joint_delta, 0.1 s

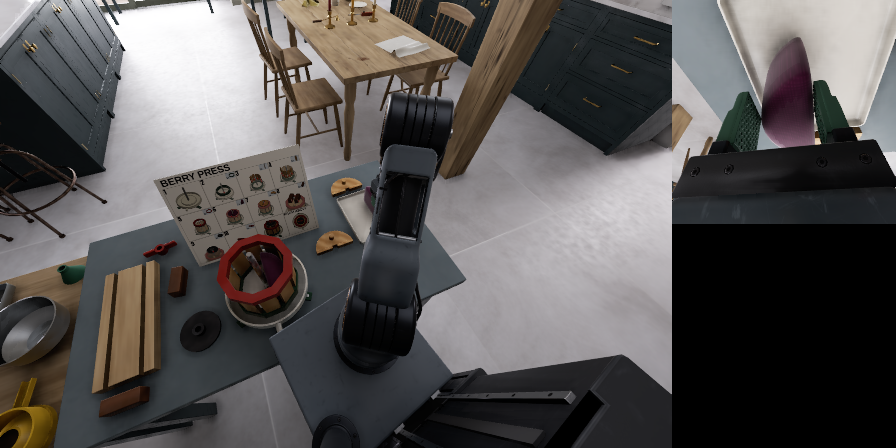R joints 45 39 105 0 36 -35, 380 -321 851, 0 0 -100, 17 98 0, 54. Torso joints 505. Base. Camera 1 126 1522, 48 -31 -82, -55 -84 0

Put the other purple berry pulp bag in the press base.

R496450512501533488490 B500500500
